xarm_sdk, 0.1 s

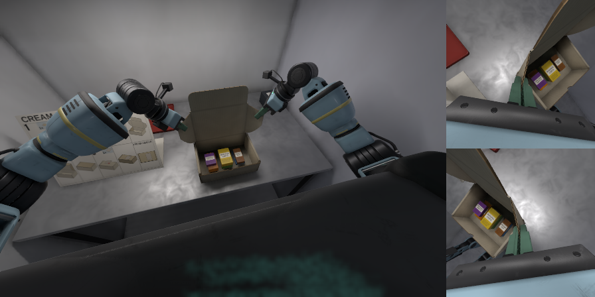R 568 -278 200, 27 41 -87, 77 -63 -6, 2. L 569 32 200, 27 -41 -87, -77 -64 6, 2. Base. Head -14 52. Camera 128 -18 601, 60 -15 -79, -24 -97 0
right.set_servo_cartesian([567.8, -277.7, 200.1, -176.1, -29.1, 48.9])
right.set_gripper_position(18)
left.set_servo_cartesian([569.2, 31.7, 200.5, 176.3, -29.2, -48.7])
left.set_gripper_position(18)
base.move(0.0, 0.0, 0.0)
head.move(-13.9, 52.0)

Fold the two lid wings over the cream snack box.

right.set_servo_cartesian([552.5, -264.7, 199.0, -178.0, -30.3, 31.8])
right.set_gripper_position(2)
left.set_servo_cartesian([553.1, 17.4, 198.4, 178.0, -30.1, -31.6])
left.set_gripper_position(3)
base.move(-0.1, 0.1, 0.0)
head.move(-13.8, 52.0)
